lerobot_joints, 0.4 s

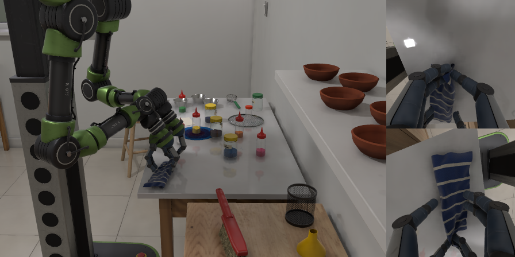R joints -55 -20 121 -36 -83 -117, 294 -27 42, 0 0 -100, -99 16 0, 47, tips 0 -33 146, 12 32 147, -12 32 146. L joints -35 -27 125 -18 -63 -152, 320 91 38, -1 0 -100, 99 -16 -1, 0, tips 0 7 143, 12 -8 146, -12 -8 145. Torso joints 618. Base. Camera 507 -1347 728, -7 93 -37, 100 7 -1
{"right_j1.pos": -55.2, "right_j2.pos": -20.0, "right_j3.pos": 121.5, "right_j4.pos": -35.9, "right_j5.pos": -83.0, "right_j6.pos": -116.9, "right_grip.pos": 38, "right_thumb_x.pos": 0.0, "right_thumb_y.pos": -32.9, "right_thumb_z.pos": 145.6, "right_index_x.pos": 11.5, "right_index_y.pos": 31.7, "right_index_z.pos": 146.8, "right_middle_x.pos": -11.5, "right_middle_y.pos": 31.5, "right_middle_z.pos": 146.5, "left_j1.pos": -34.7, "left_j2.pos": -26.7, "left_j3.pos": 125.4, "left_j4.pos": -17.8, "left_j5.pos": -63.1, "left_j6.pos": -151.7, "left_grip.pos": 0, "left_thumb_x.pos": 0.0, "left_thumb_y.pos": 7.0, "left_thumb_z.pos": 143.2, "left_index_x.pos": 11.5, "left_index_y.pos": -7.7, "left_index_z.pos": 145.5, "left_middle_x.pos": -11.5, "left_middle_y.pos": -8.4, "left_middle_z.pos": 145.1, "t1.pos": 617.7, "forward.pos": 0.0, "left.pos": 0.0, "turn_left.pos": 0.0}

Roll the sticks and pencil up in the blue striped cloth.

{"right_j1.pos": -55.2, "right_j2.pos": -20.0, "right_j3.pos": 121.5, "right_j4.pos": -35.9, "right_j5.pos": -83.0, "right_j6.pos": -116.9, "right_grip.pos": 38, "right_thumb_x.pos": 0.0, "right_thumb_y.pos": -33.2, "right_thumb_z.pos": 145.7, "right_index_x.pos": 11.5, "right_index_y.pos": 32.1, "right_index_z.pos": 146.8, "right_middle_x.pos": -11.5, "right_middle_y.pos": 32.0, "right_middle_z.pos": 146.5, "left_j1.pos": -35.1, "left_j2.pos": -26.8, "left_j3.pos": 126.9, "left_j4.pos": -17.9, "left_j5.pos": -64.1, "left_j6.pos": -151.5, "left_grip.pos": 0, "left_thumb_x.pos": 0.0, "left_thumb_y.pos": 5.3, "left_thumb_z.pos": 142.4, "left_index_x.pos": 11.5, "left_index_y.pos": -6.8, "left_index_z.pos": 144.4, "left_middle_x.pos": -11.5, "left_middle_y.pos": -7.0, "left_middle_z.pos": 144.4, "t1.pos": 617.8, "forward.pos": 0.0, "left.pos": -0.1, "turn_left.pos": 0.0}
